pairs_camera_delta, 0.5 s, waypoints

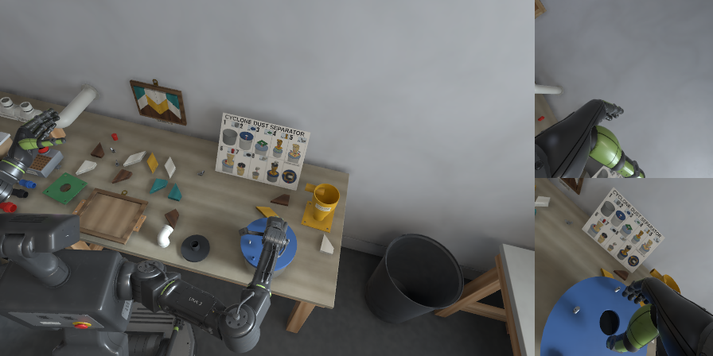R 11 219 1236, -6 58 81, 17 -79 58, 75, tips 15 2 125, 21 92 126, 4 92 125, -12 92 122, -28 95 107. L -594 -145 916, 85 -46 24, 52 74 -42, 96, tips 15 12 123, 21 -106 124, 4 -106 125, -13 -107 122, -28 -104 102. Base. Camera 1314, 7 -60 -80

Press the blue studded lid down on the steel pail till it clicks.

R: position x=-2 y=+16 z=+9 rotation rx=-0.2 ry=-0.2 rz=+0.1 grip=-18 thumb thumb_x=+0 thumb_y=+15 thumb_z=-1 index index_x=+0 index_y=-9 index_z=+0 middle middle_x=+0 middle_y=-6 middle_z=+0 ring ring_x=+0 ring_y=-3 ring_z=+0 little little_x=+0 little_y=-4 little_z=+2 | L: position x=+1 y=-1 z=+1 rotation rx=+0.0 ry=-0.1 rz=+0.0 | base forward=+0 left=+0 turn_left=+0.0
